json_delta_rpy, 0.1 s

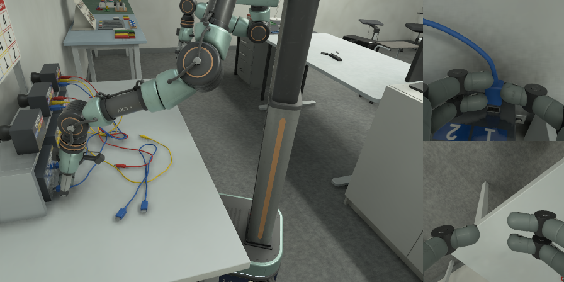R 350 -271 168, 8 1 -100, 14 99 2, 24, tips 0 -21 129, 12 20 130, -12 20 131. L 466 512 20, 33 5 -94, -45 89 -11, 8, tips 0 15 131, 12 -8 131, -12 -13 132. Base. Camera -32 1042 580, 15 -83 -53, -98 -20 5

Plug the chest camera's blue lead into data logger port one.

{"left": {"grip": 0.00}}
